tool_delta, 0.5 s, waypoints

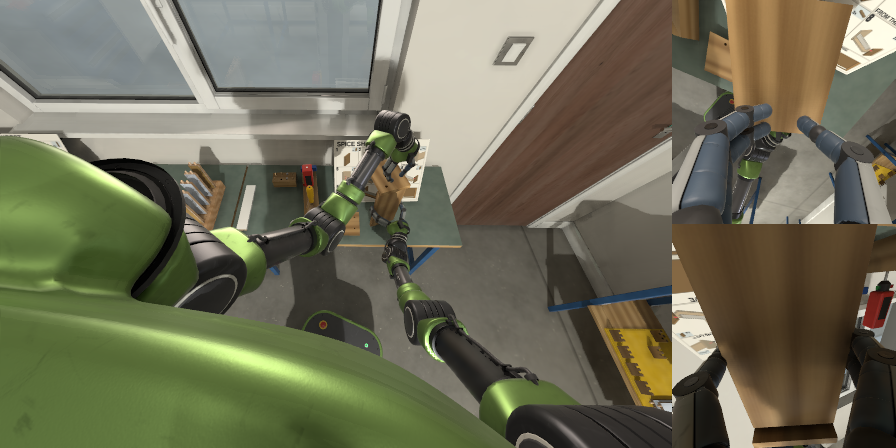R 218 824 528, -33 -2 94, -94 0 -33, 116, tips 0 -67 147, 12 66 147, -12 66 147. L 218 636 540, 0 100 -2, 94 1 33, 28, tips 0 23 146, 12 -21 146, -12 -22 146. Base. Camera 955, 0 88 47, 100 0 0

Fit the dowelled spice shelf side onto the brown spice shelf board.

R501500499500500500485t500542503i500458501m500458501 L484546499500500500501t500500500i500500500m500500500 B500500500
